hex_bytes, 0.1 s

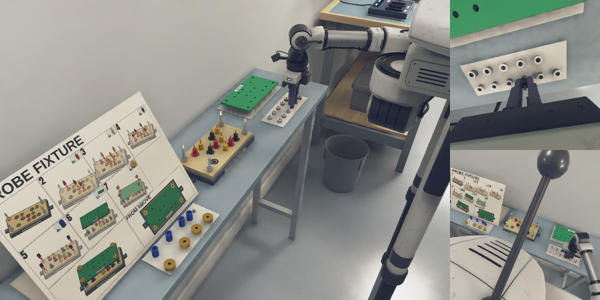R 223 682 1146, 0 100 0, 51 0 86, 12. Base. Camera 710, -1 61 79, 100 1 0

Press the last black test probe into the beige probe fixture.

7FF7FC7E6800800800FFF800800800
